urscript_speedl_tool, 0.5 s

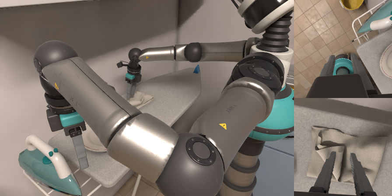R -101 506 923, -18 98 10, 50 0 87, 32. L -159 336 323, -1 100 0, -47 0 88, 36. Camera 1435, -1 50 87, 100 3 0

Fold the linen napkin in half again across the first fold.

speedl(in_tool([-0.008, -0.002, 0.041, 0.00, 0.00, 0.00]), a=5) # right
rq_move(153) # right
speedl(in_tool([0.000, 0.000, 0.000, 0.00, 0.00, 0.00]), a=5) # left
rq_move(141) # left
